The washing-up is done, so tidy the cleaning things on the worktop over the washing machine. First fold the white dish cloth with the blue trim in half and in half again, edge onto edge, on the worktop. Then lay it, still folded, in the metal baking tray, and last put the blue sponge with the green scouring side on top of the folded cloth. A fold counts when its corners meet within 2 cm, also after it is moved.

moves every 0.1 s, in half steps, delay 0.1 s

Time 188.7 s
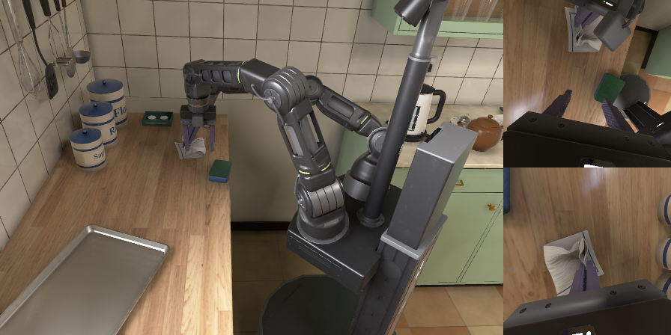C536 R447704566461592494409461484003e558639561 L466681523501600500600499506069e526597465

R521456501496494509500
R534440506495492514500
R546440509496492516500
R557442514494492518500
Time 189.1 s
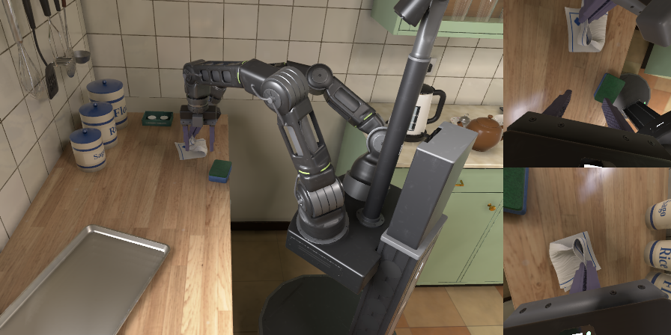C536 R453693567453588490415452481003e570627569 L466681523501600500600499506069e526597465

R567450520494494518500
R576466522494496518500
R582486521495498520500
R577504520493500520500
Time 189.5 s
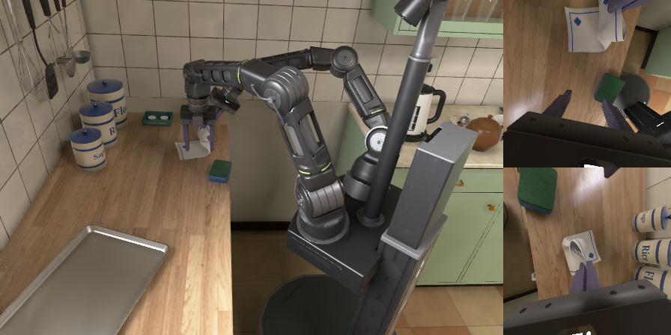C536 R469686572441579486423439481003e593615578 L466681523501600500600499506069e526597465

R570516517493500520500
R561528513495500520500
R554536511494500518500
R545532507496502516500
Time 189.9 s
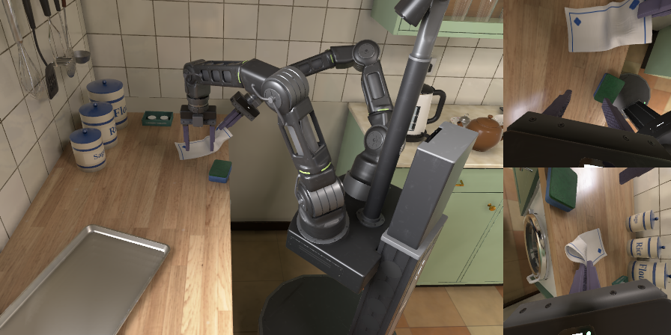C536 R481691575430570484432429483003e606613582 L466681523501600500600499506069e526597465

R534524506497502511500
R519514501498500507500
hold
hold
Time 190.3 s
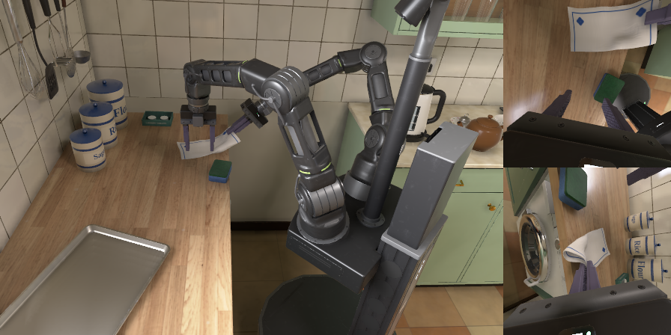C536 R487695576425564483437423486003e615616586 L466681523501600500600499506069e526597465

hold
R502498500
hold
R493492498501498496500
R478480493503498489500
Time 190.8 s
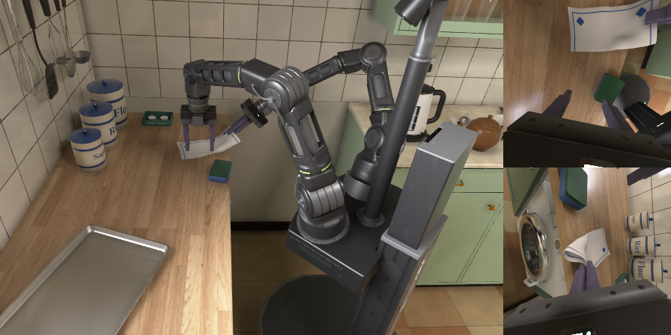C536 R487695576426565482437424485003e615616587 L466681523501600500600499506069e526597465

R462470489506496484500
R449462486507494480500
R438468483506492476500
R431478480508492475500
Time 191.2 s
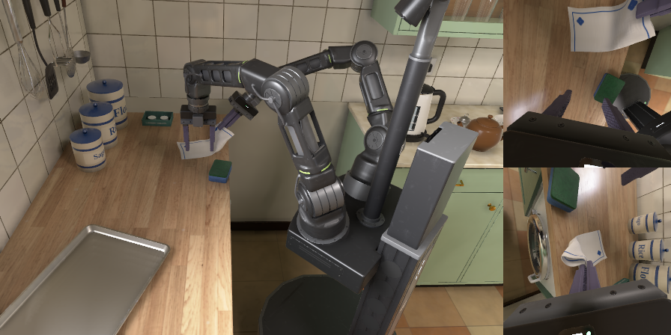C536 R475688573438576481427435479003e599615582 L466681523500600500600500506069e526597465

R427494479510492475500
R426510477512492472500
R435526479512492472500
R447534485511494477500
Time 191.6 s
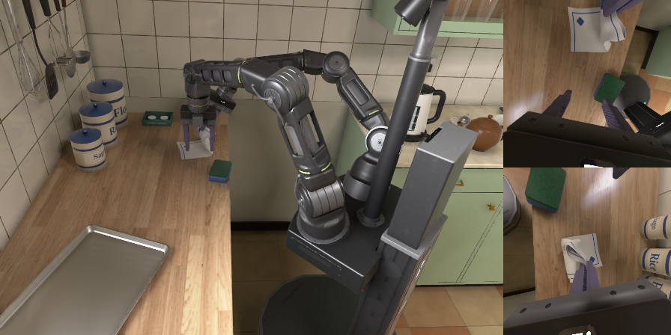C536 R461689569455588483418452471003e580622576 L466681523500600500600500506069e526597465

R460542489508496483500
R471546493505498488500
R478544495504498493500
R483540498504498493500
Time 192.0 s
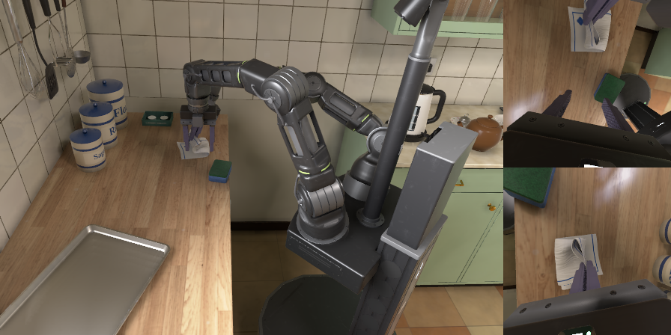C536 R453699567467593486413464466003e560637564 L466681523501600500600499506069e526597465

R491528498
hold
R502498501502500500500
hold
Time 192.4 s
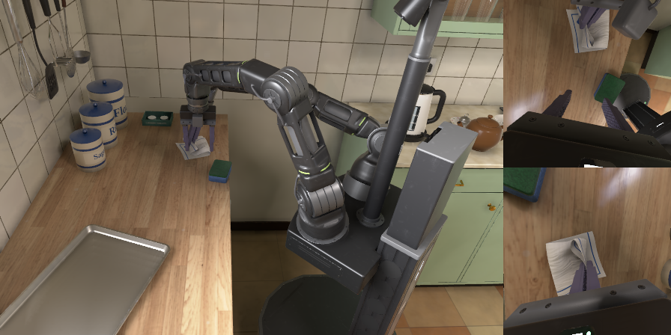C536 R450704567470595488412468465003e554646558 L466681523501600500600499506069e526597465

hold
R504498499
hold
hold
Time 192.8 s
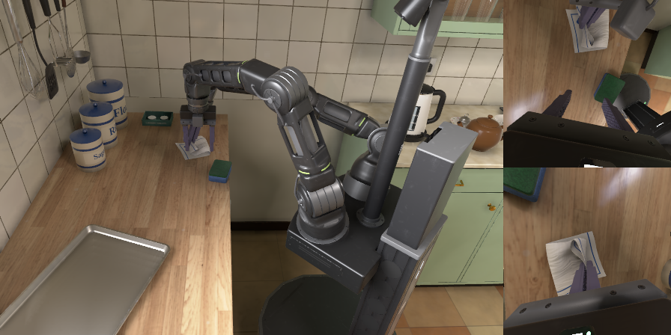C536 R450704566470595488412468464003e553647557 L466681523501600500600499506069e526597465

hold
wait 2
R506498499
hold
hold
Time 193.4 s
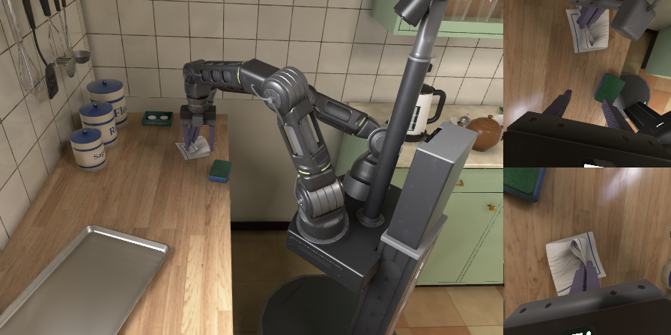C536 R450704566470595488412468464003e554646558 L466681523501600500600499506069e526597465

R504500499
hold
R505498495499496502500
R508498490499492504512
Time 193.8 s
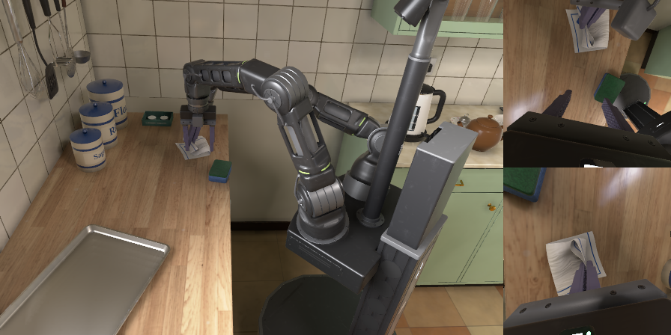C536 R450704566470595488412468464003e554646558 L466681523501600500600499506069e526597465

R506498492
hold
hold
hold
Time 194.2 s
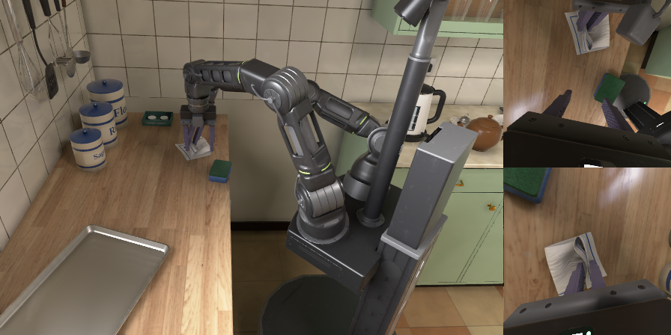C536 R451704565469594487414466462015e556643561 L466681523501600500600499506069e526597465

R504498499e496498493
Re496490483
Re495490479
Re496492483
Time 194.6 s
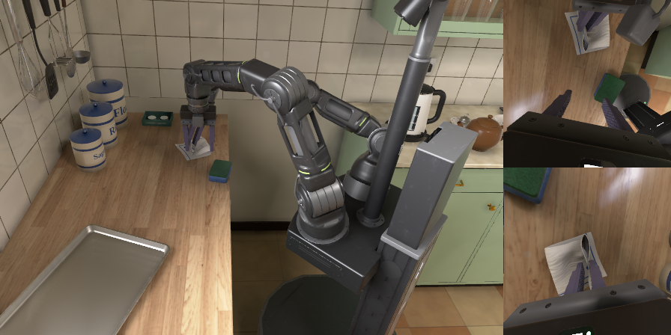C536 R451704565469594487414466462015e555641558 L466681523501600500600499506069e526598465

Re493494481
Re493496479
Re493498479
Re493498479
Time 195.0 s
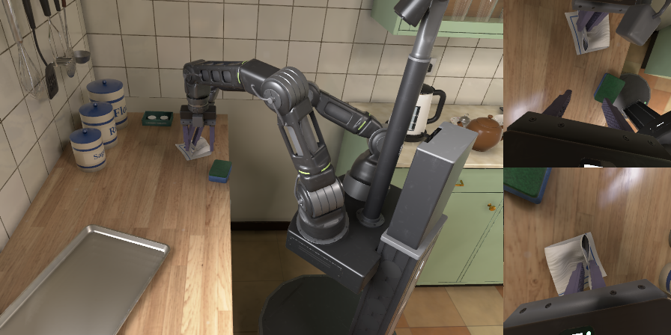C536 R451704565469594487414466462015e554640553 L466681523501600500600499506069e526598465

Re493500479
Re493502479
R504500499e491506480
Re491508480
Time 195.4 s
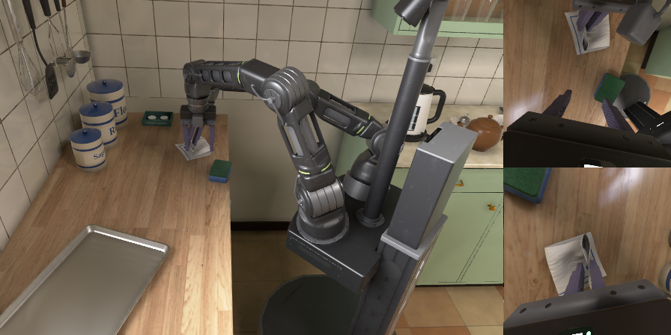C536 R451704565469594487414466462015e554639550 L466681523501600500600499506069e526597465

Re491508480
Re491508482
Re492510484
Re490514484
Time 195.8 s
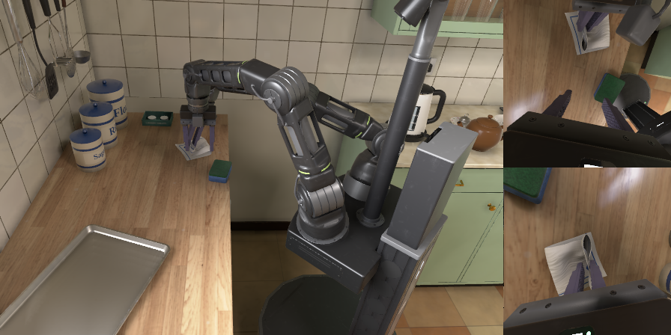C536 R451704565469594487414466462015e552640545 L466681523501600500600499506069e526597465

Re490516484
Re490516484
R502498500498500500515
R495496497
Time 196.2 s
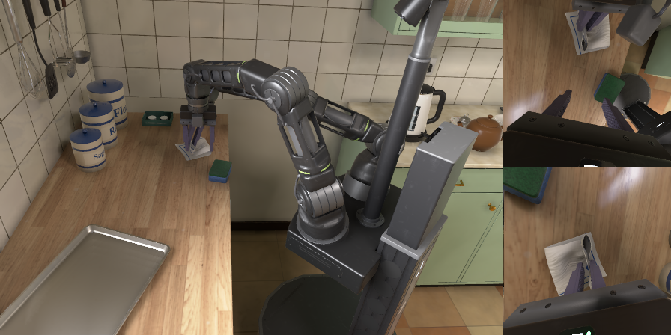C536 R451704565469594486414466461015e550642541 L466681523501600500600499506069e526597465

R491492498
R490494494
R488492495498500507500
R481492497492500518500e504472474
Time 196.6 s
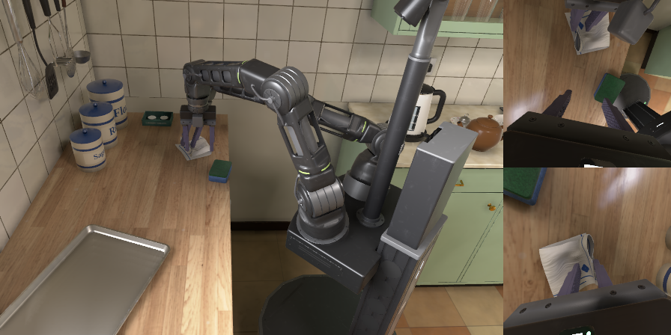C536 R448703564467593485415464462030e549647545 L465681523501600500600499506069e526597465

R476488496488500528500
R475478500484500535500
R478468502481500540500
R492452510483500539500
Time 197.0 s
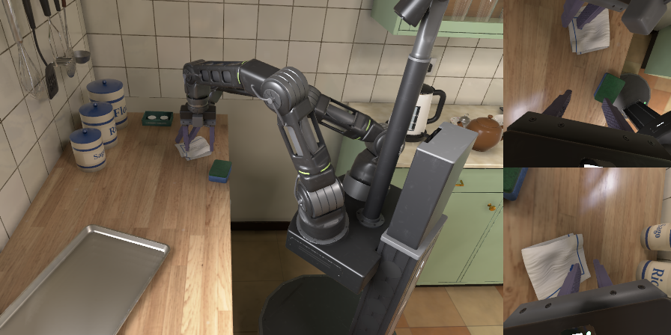C536 R442700563449583477425444466030e551639540 L466681523501600500600499506069e526597465

R514440521486502533500
R538444538490502519500e555430552
R559456553496500507500e565438576
R570458565e570448579
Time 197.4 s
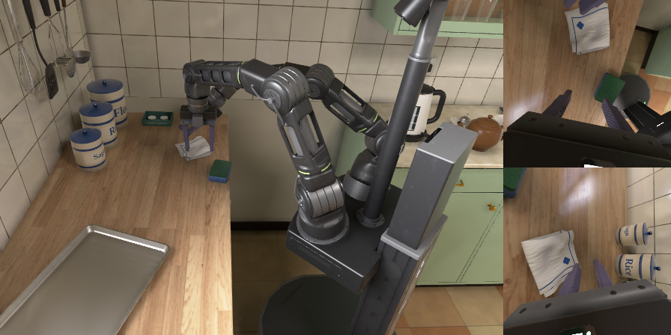C536 R447689570433568471437427473030e561624545 L466681523501600500600499506069e526597465

R580458571e570456571
R588458570e576462565
R595462565e581468558
R597466558497512488500e576466532
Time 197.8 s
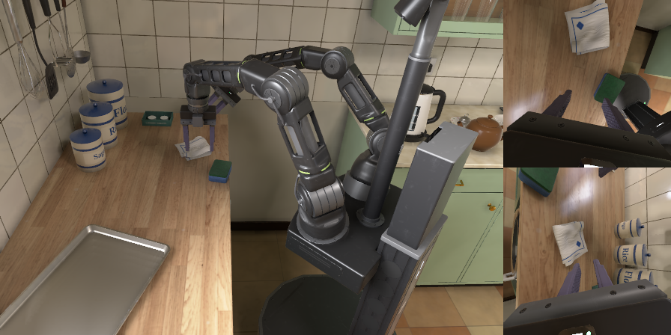C536 R464680584433568471438427473030e578612560 L466681523501600500600499506069e526597465

R599472547491532471500e561460495
R602478536486546460500e544460470 L502502510500496500500
R607480531485552456500e536464462 L502508531500492502500
R610484528485552456500e530472465 L502514557500486502500
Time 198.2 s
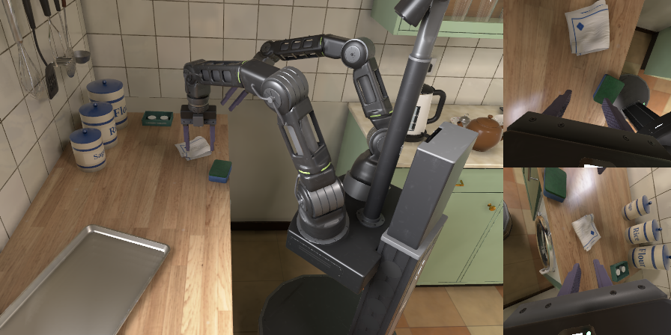C536 R489674595444581483418443501030e595601559 L466681526500600500600500509069e526598468

R612484525482552455500e524478471 L505518575500480500500
R612484525482554455500e515486478 L505520585500476500500
R612484525484554454500 L504520590500476502500
R607484522487550456500 L504520588500476502500
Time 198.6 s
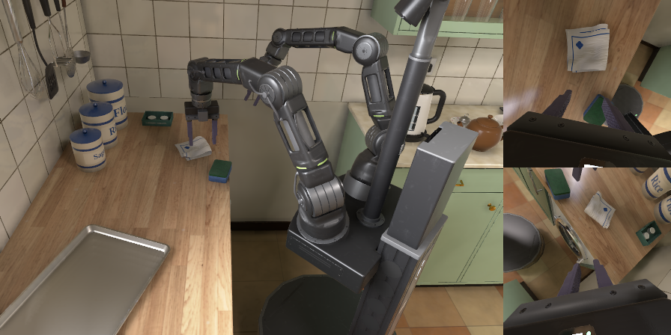C536 R513671600467594489413474541030e601597554 L467686544500600499597500525069e523604483

R598486520488546460500 L503520586500478502500
R571488513490534469500 L502516565500482502500
R541492506494518483500e484502496 L501510537502490501500
R521498501496510491500e485504498 L502504516502496500500
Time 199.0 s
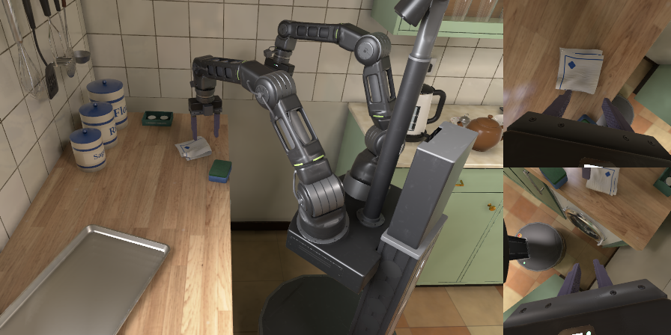C536 R529668604484598488422495563030e601597553 L467690559500600499593501538069e522611495

R516506496496508491500e506508525 L501500510502496500500
R515502500498508492500e536508551 L501502512
R514488507501506498500e542506543 L503502512500498502500
R507484502502502501500e523502519
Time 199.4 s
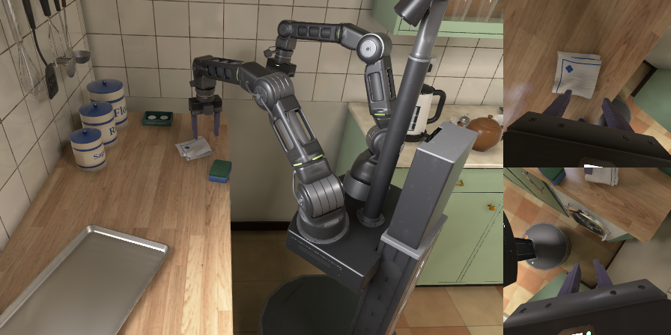C536 R532669604488598487426499567030e605598558 L467690562500600500592500540069e522613497

L501498498500498500500
hold
L500500498
R501500498
